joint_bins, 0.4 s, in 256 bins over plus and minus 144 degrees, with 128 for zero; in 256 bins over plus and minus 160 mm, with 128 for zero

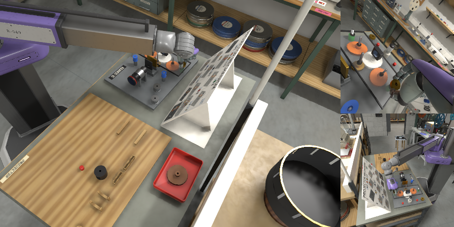R joints -50 88 277 37 -80 -80, 462 660 68, 0 0 -100, -59 81 0, 23, tips 15 30 122, 23 68 123, 6 68 124, -8 30 68, -17 31 60. Torso joints 662. Base. Camera 1033 111 842, -42 37 -83, 59 80 6

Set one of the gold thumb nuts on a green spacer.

128 128 125 128 129 129 22 128 125 129 128 129 128 128 130 129 128 128 128 128 128 128 128 128 128 128
